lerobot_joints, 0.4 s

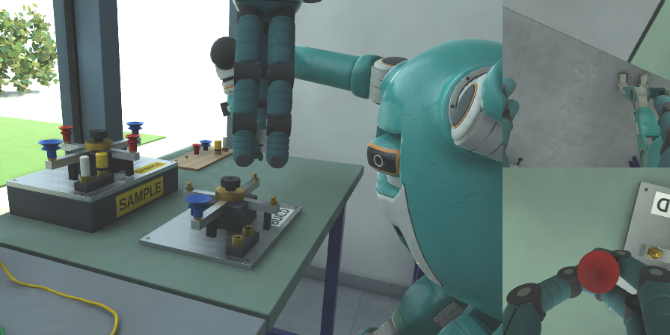R joints 110 66 -70 110 116 -95 -16, 410 -145 920, -30 4 -95, 8 100 2, 0, tips 0 0 141, 12 13 147, -12 -5 140. L joints 44 129 -9 95 127 -97 101, 392 465 1088, 0 0 -100, 0 -100 0, 126, tips 0 75 145, 12 -74 147, -12 -74 147. Torso joints 388. Base. Camera 390 826 1150, 3 -96 -26, -100 -4 3
{"right_j1.pos": 110.0, "right_j2.pos": 65.9, "right_j3.pos": -70.5, "right_j4.pos": 109.5, "right_j5.pos": 115.5, "right_j6.pos": -95.3, "right_j7.pos": -15.8, "right_grip.pos": 0, "right_thumb_x.pos": 0.0, "right_thumb_y.pos": -0.2, "right_thumb_z.pos": 141.3, "right_index_x.pos": 11.5, "right_index_y.pos": 12.5, "right_index_z.pos": 147.3, "right_middle_x.pos": -11.5, "right_middle_y.pos": -5.0, "right_middle_z.pos": 140.1, "left_j1.pos": 44.4, "left_j2.pos": 129.1, "left_j3.pos": -8.7, "left_j4.pos": 94.9, "left_j5.pos": 127.4, "left_j6.pos": -97.0, "left_j7.pos": 101.0, "left_grip.pos": 100, "left_thumb_x.pos": 0.0, "left_thumb_y.pos": 75.1, "left_thumb_z.pos": 145.4, "left_index_x.pos": 11.5, "left_index_y.pos": -74.1, "left_index_z.pos": 146.5, "left_middle_x.pos": -11.5, "left_middle_y.pos": -74.1, "left_middle_z.pos": 146.5, "t1.pos": 388.4, "forward.pos": 0.0, "left.pos": 0.0, "turn_left.pos": 0.0}

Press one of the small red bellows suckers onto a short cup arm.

{"right_j1.pos": 105.2, "right_j2.pos": 69.2, "right_j3.pos": -71.4, "right_j4.pos": 106.6, "right_j5.pos": 114.2, "right_j6.pos": -97.0, "right_j7.pos": -23.6, "right_grip.pos": 0, "right_thumb_x.pos": 0.0, "right_thumb_y.pos": 21.2, "right_thumb_z.pos": 126.3, "right_index_x.pos": 11.5, "right_index_y.pos": -15.5, "right_index_z.pos": 132.9, "right_middle_x.pos": -11.5, "right_middle_y.pos": -14.5, "right_middle_z.pos": 134.6, "left_j1.pos": 44.4, "left_j2.pos": 129.1, "left_j3.pos": -8.7, "left_j4.pos": 94.8, "left_j5.pos": 127.3, "left_j6.pos": -97.0, "left_j7.pos": 101.0, "left_grip.pos": 100, "left_thumb_x.pos": 0.0, "left_thumb_y.pos": 75.1, "left_thumb_z.pos": 145.4, "left_index_x.pos": 11.5, "left_index_y.pos": -74.1, "left_index_z.pos": 146.5, "left_middle_x.pos": -11.5, "left_middle_y.pos": -74.1, "left_middle_z.pos": 146.5, "t1.pos": 388.4, "forward.pos": 0.0, "left.pos": 0.0, "turn_left.pos": 0.0}
